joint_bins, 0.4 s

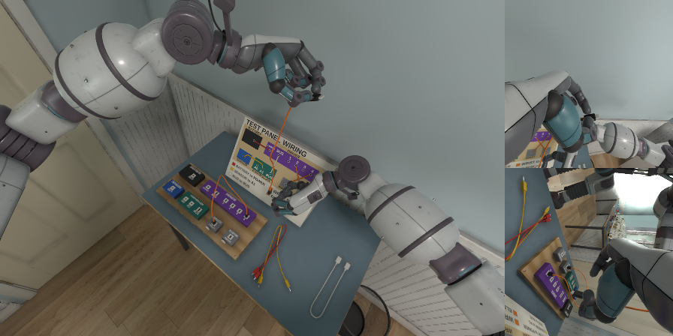R joints 77 58 -72 98 131 -66 -149, 644 -159 241, 42 68 -60, -88 47 -8, 17, tips 24 32 133, 25 85 135, 9 54 93. L joints 100 29 -62 103 94 -51 65, 634 -180 637, -39 -75 -54, -88 47 -1, 1, tips 25 -42 134, 28 -70 136, 9 -56 78. Torso joints 523. Base. Camera 233 -125 910, 60 9 -80, 18 -98 3

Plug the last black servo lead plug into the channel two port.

126 127 127 135 118 152 147 39 128 127 128 128 128 128 128 128 128 128 128 128 128 128 128 128 0 128 128 128 128 128 128 128 128 128 128 128 128 128
